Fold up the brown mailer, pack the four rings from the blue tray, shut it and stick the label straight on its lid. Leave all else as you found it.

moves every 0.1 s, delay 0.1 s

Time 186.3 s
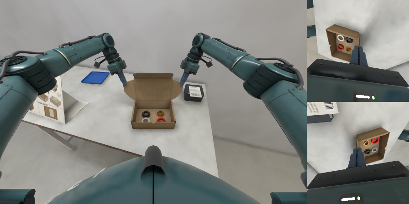C544 R542582372474596486500485401002e582536309 L463582371525596486496515599002e421531308 E500545

R496498486501528496500 L505498487501473504500
R493498484501533496500 L507498485501467504500
R492498484501535496500 L509498484501465504500e480489489
R490499484502536496500 L511499484502464504500e485486490
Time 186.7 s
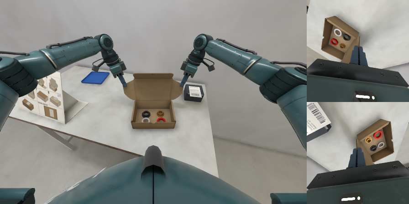C544 R541582366477597499458489410002e595537304 L464582366522598499454511588002e408528303 E500545

R488499484503536497500 L513499484503464504500
R487500486503536497500 L514500486503464503500
R486500487503536498500 L515501487503464502500
R485501488504536498500 L516501488504465502500
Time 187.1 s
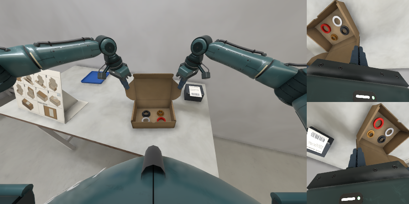C544 R537581361484598512422495437002e599536302 L468581360515598512420505559002e406524301 E500545

R484501488505536499500 L517502488505465501500
R484502490505536500500 L517502490506464500500e512490505
R484502491506535501500 L516503491506465499500e517489507
R486503491508531501500 L514505491508470499500
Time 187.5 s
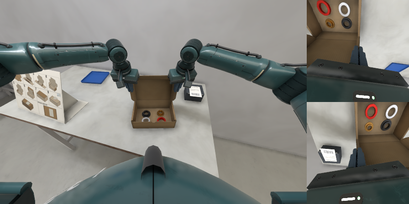C544 R531581356496597524401500484002e597535303 L474582355503597524401500512002e409520302 E500545

R488506490510526501500 L511507489511476498500
R493509486514517502500 L506511484516486499500
R497513481518508500500 L502515480519494500500
R501516479520502499500 L499518477521500501500
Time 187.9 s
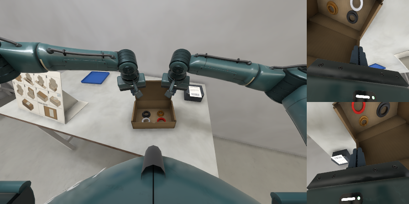C544 R527584351505591540402496520002e595537304 L478584351495591540402504478002e413518303 E500545

R502518479520498498500 L498520478521503502500
R503520481521496497500e507514495 L497522479521505502500
R503521482521496497500e503516497 L497524481521505502500e508520507
R502522484521496497500e499521498 L497525484521504503500e514525511
